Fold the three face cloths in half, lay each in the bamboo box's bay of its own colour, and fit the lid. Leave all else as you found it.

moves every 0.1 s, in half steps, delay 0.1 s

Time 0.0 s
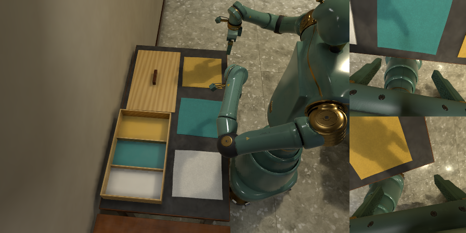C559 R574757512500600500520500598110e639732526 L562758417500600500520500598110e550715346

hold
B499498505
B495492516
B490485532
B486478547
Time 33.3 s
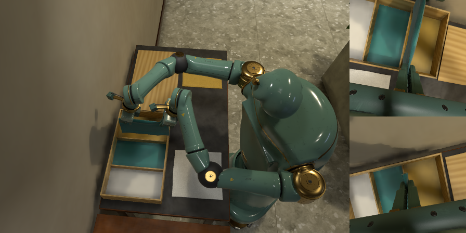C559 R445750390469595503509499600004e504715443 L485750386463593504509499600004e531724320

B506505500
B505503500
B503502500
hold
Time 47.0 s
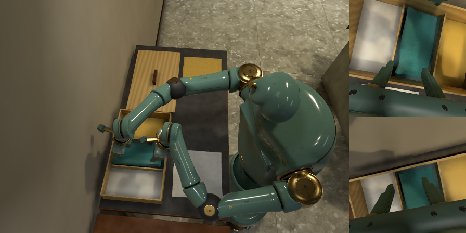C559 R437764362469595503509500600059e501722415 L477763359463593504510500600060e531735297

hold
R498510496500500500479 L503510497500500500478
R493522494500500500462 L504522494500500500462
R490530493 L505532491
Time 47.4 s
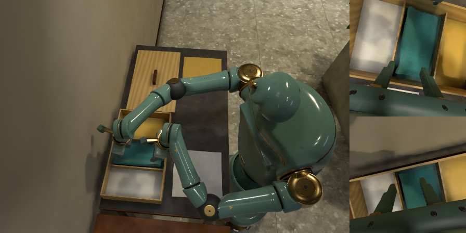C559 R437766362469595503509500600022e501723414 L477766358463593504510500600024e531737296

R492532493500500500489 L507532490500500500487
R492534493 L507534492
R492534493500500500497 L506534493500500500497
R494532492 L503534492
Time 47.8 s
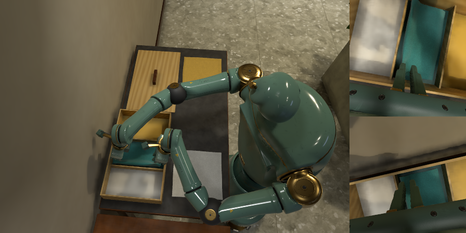C559 R434774360470595503509500600005e502726410 L478773356463593504510500600006e533742294

R497530493 L503532492
R500528496 L505530496
R501526497 L503528497
R499524498 L502526499
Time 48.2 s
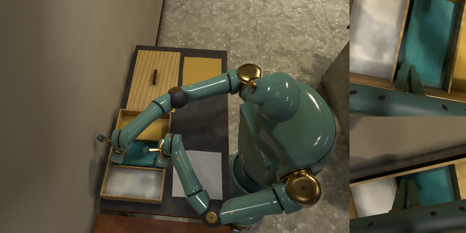C559 R434780359470595503509500600005e503729407 L479780355463593504510500600006e535746293

R501524497 L501522497
R501520497 L501520497
R502516499 L502518499
R502514499 L502514499
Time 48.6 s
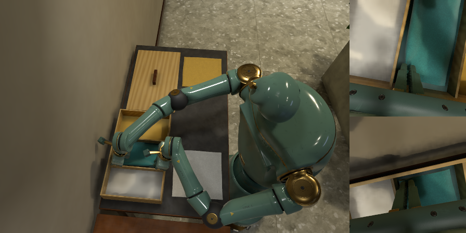C559 R434785359470595503509500600005e504731406 L479785355463593504510500600006e536749293

R502512499 L502510499
L502506499500500500497
hold
hold
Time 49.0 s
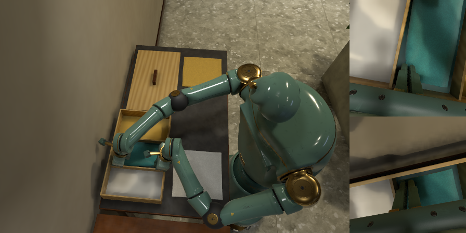C559 R434786359470595503509500600005e504732406 L479786355463593504510500600000e537750292

L501502502500500500508
hold
hold
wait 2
R501488502 L501490502
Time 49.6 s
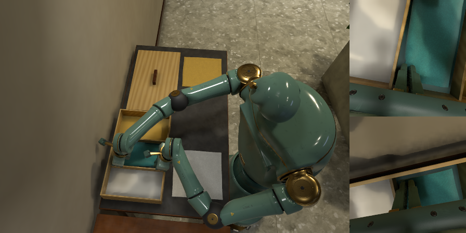C559 R434786359470595503509500600005e504732406 L479786355463593504510500600005e537750292

R501476502e495484509 L501476502
R500468500 L501466502
R500462500500500500511 L500462500500500500510
R502460499 L500460500
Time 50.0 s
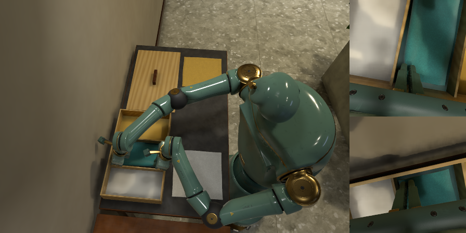C559 R434780359470595503509500600011e503729407 L479780355463593504510500600016e535746292

R503458501500500500522 L500458500500500500517e493482503
R507458501 L499458503
R510460502500500500517 L498460505500500500516
R511462504 L498462505
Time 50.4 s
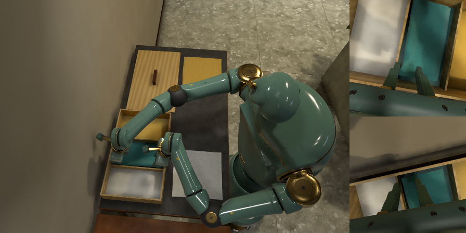C559 R435772359469595503509500600050e502725409 L478772355463593504510500600049e533742293

R511464504500500500510 L498464505500500500511
R511468506 L495468504
R511474504 L495474504
R505484502 L497486503
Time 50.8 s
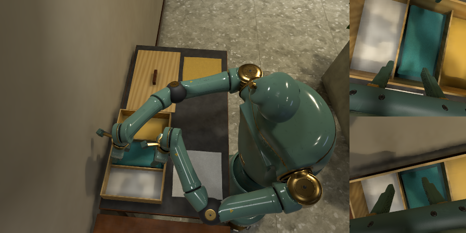C559 R437766360469595503509500600060e501723412 L477766356463593504510500600060e532737295

R503494501
hold
L502498499
B499501500
